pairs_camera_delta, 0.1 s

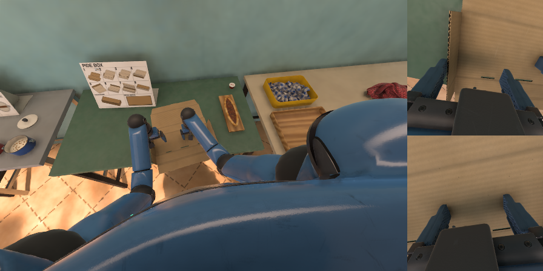R -80 0 894, 0 48 88, 96 -26 14, 94. L -281 40 810, 8 45 89, 95 -30 6, 94. Base. Camera 800, 0 -48 -88

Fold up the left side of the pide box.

R: position x=+0 y=+4 z=+8 rotation rx=-0.1 ry=+0.2 rz=-0.1 grip=+1 | L: position x=-1 y=-2 z=+3 rotation rx=-0.1 ry=+0.1 rz=-0.1 | base forward=+0 left=+0 turn_left=+0.0
